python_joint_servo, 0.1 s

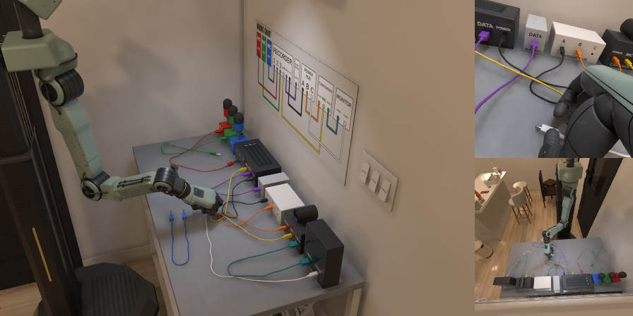R joints 42 3 112 29 -83 -9, 522 -215 819, 15 31 -94, 93 -37 3, 10, tips 23 36 128, 23 77 130, 8 53 89, -13 48 79. Torso joints 601. Base. Camera 211 -1566 1894, 26 81 -52, 95 -32 -1
arm.servo_j([0.733, 0.057, 1.959, 0.499, -1.445, -0.160])
arm.gripper.move(0.010)
arm.move_thumb(0.023, 0.036, 0.128)
arm.move_index(0.023, 0.077, 0.130)
arm.move_middle(0.008, 0.053, 0.089)
arm.move_ring(-0.013, 0.048, 0.079)
torso.move(0.601)
base.move(0.000, 0.000, 0.000)

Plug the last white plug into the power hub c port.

arm.servo_j([0.733, 0.055, 1.952, 0.500, -1.437, -0.164])
arm.move_thumb(0.023, 0.035, 0.128)
